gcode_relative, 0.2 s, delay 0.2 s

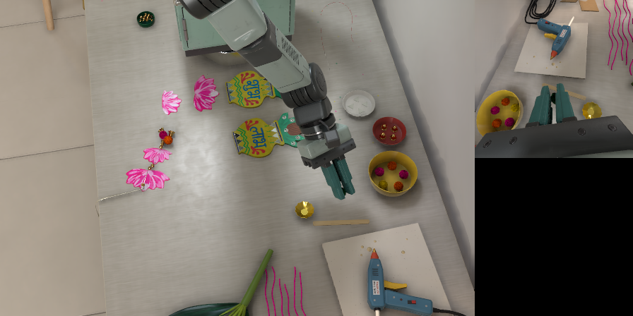R 505 139 82, 67 25 -70, 35 -94 0, 13. Camera 1156 -126 1335, -52 5 -85, 16 99 -4

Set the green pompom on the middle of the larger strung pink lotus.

G91 G1 X-7.5 Y-21.8 Z1.3 A0.0 B0.0 C-3.5 S10.7
